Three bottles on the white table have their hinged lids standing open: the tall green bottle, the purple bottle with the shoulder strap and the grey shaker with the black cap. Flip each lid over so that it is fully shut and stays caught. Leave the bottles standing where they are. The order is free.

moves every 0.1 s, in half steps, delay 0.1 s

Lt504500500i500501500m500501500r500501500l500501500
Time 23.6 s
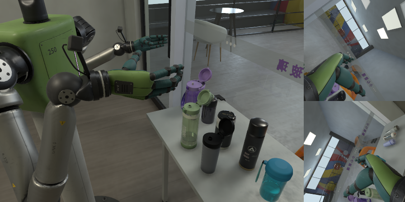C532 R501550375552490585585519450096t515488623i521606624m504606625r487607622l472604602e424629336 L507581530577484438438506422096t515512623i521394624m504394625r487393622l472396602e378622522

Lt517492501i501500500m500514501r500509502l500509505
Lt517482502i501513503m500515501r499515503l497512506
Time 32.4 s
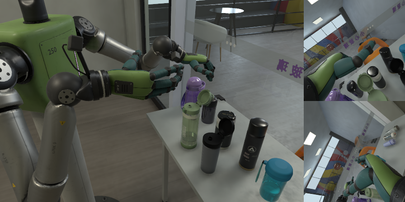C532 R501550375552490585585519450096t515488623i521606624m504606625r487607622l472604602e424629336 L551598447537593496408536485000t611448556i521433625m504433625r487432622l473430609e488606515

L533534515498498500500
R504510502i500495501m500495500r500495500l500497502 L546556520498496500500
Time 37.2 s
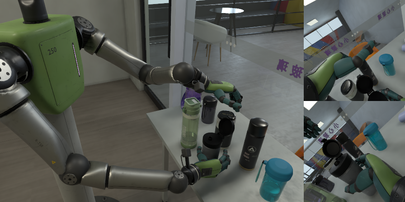C532 R555656406529518594596500471079t515500625i521594626m504594625r488594622l472595607e436633366 L569612411538592491408537489000t611448555i521433625m504433625r487432621l473429609e493609485

Rt500511500i500490500m500494500r500490500l500494500 L512568505e485518513
Rt500503500i500497500m500495500r500495500l500496500 L500562500
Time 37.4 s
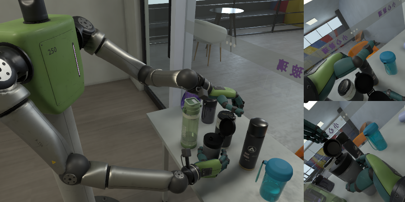C532 R555656406529518594596500471064t515507625i521587626m504585625r488586622l473586609e436633367 L572619412538592490408537489000t611448555i521433625m504433625r487432621l473429609e492611487

Rt500498500i500496500m500496500r500497500l500498500 L490544495
Rt500502500i500500499m500499500r500499500l500497500 L483524492
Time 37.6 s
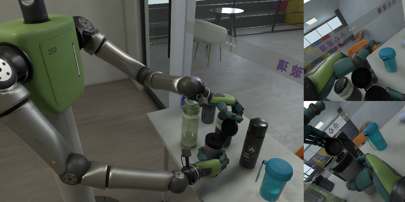C532 R555656406529518594596500471058t515510625i521583626m504583625r488582622l473584609e436633367 L572626412538592491408537489000t610447554i521433625m504433625r487432621l473429609e490612488

Rt500510500i500497500 L479502492
Rt501517499i500495500m500499500r500499500 L477488492
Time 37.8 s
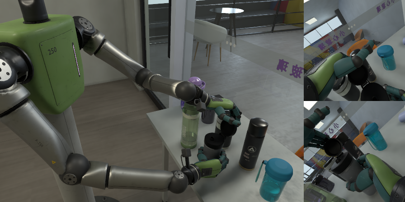C532 R555656406529518594596500471058t515508625i521582626m504581625r488581622l473582609e436633367 L571629411538592490408537489000t611447554i521433625m504433625r487432621l473429609e489614488

L473478489t500500499
Rt501515498i500492499m500495499l500498500 L465474487
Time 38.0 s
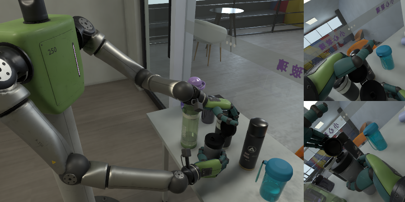C532 R555656406529518594596500471056t515511625i521582626m504582625r488582622l473581609e436633367 L568628411539592490408537489000t611447554i521433625m504433625r487432621l473429609e489615487

Ri500491499m500494499 L457478484
L451488483
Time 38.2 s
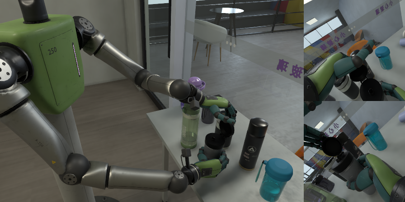C532 R555656406529518594596500471055t515512625i521582626m504582626r488582622l473580609e436633367 L564625409539592490408538489000t611447554i521433625m504433625r487432621l473429609e488615487

L448500481t501499499e490510495
L448512479e488512495
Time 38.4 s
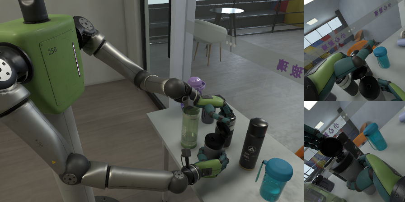C532 R555656406529518594596500471055t515512624i521581625m504581625r488582622l472580609e436633367 L559624407539592490408537489000t611447553i521433625m504433625r487432621l473429609e487616486

L454524482t500499499
L459532484
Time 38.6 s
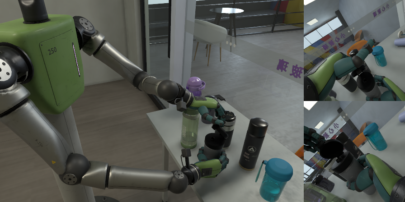C532 R555656406529518594596500471055t515512624i521581625m504581625r488582622l472580609e436633367 L553625405539592490408538489000t611446552i521433625m504433625r487432621l473429609e486617485

L471534489t500500499
L483530492
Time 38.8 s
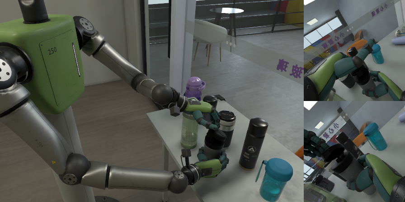C532 R555656406529518594596500471055t515512624i521581625m504581625r488582622l472580609e436633367 L549628403539592490408538489000t611446552i521433625m504433625r487432621l473429609e484620485

L492526495t501502499
L496522498t502503498
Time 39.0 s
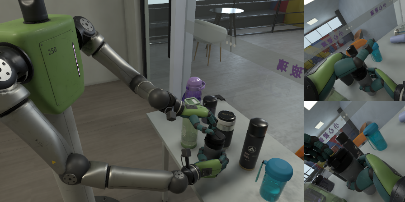C532 R555656406529518594596500471055t515512624i521581625m504581625r488582622l472580609e436633367 L547631403539592490408538489000t611446551i521433625m504433625r487432621l473429609e482621484

L498528500m501501501
L498532500m501503501
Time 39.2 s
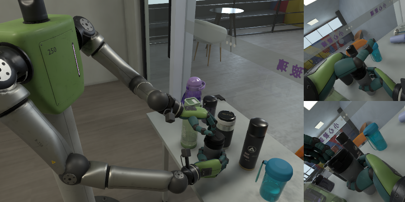C532 R555656406529518594596500471055t515511624i521581625m504581625r488582622l472580609e436633367 L546632402540591490409539489000t612448551i521433625m504432624r487432621l473429609e482622484

L500528500t501501499m501503501
Lt501501499m501503501
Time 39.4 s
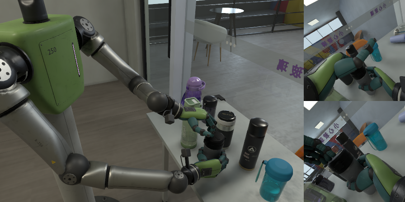C532 R555656406529518594596500471055t514511624i521581625m504581625r488582622l472580609e436633367 L546633402540591490409539489001t613449549i521433625m504433623r487432621l473429609e481622484

Lm500503501
Rt503516499i499494500 Lt501501499m500503501
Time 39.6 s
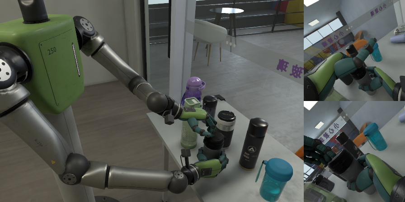C532 R555656406529518594596499471055t514511624i521581625m504581625r488582622l472580609e436633367 L546633403541591491409540489002t614450549i521433625m505434622r487432621l473429609e481622484

Rt503512500i500495500m500497500 L500522500t498510513i500482500m499483503r500482500l501488501
Rt501504500i500498500m500499500r500499500l500499500 L500514500t485527541i500475500m499472503r500478501l499478499
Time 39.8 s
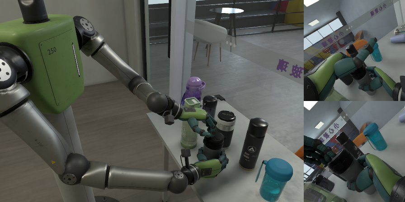C532 R555656406529518594596499471055t514511624i521581625m504581625r488582622l472580609e436633367 L546633403541591491409540489003t614451549i521432625m505434622r487432621l473428609e481622484

Rt500499500i501500500m500501500r500501500l500501500 L500500500500502504500t460539561i500473500m499462502r500467499l499477496
R500500500t499498500i500500499r500501500 L500478502502506502500t428543559i500480499m500468499r501475498l500484495e511488507
